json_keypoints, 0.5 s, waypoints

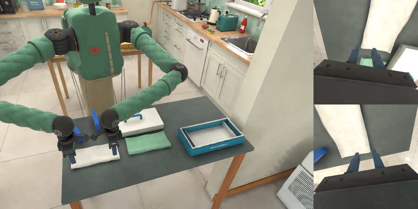R 712 -374 73, 0 0 -100, 97 -25 0, 36. L 760 -187 72, 0 0 -100, -97 25 0, 36. Base. Camera 1418 -381 876, -66 44 -61, 52 85 4
{"right": {"points": [711.5, -373.9, 193.0, 684.3, -367.4, 73.0, 738.7, -381.5, 73.0]}, "left": {"points": [759.8, -187.0, 192.0, 732.6, -179.7, 72.1, 786.6, -193.6, 72.0]}, "base": [0.0, 0.0, 0.000]}

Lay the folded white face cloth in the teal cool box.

{"right": {"points": [720.5, -374.6, 137.5, 693.3, -368.3, 17.5, 747.7, -381.9, 17.5]}, "left": {"points": [764.2, -191.2, 136.1, 736.9, -184.0, 16.2, 791.0, -197.5, 16.0]}}
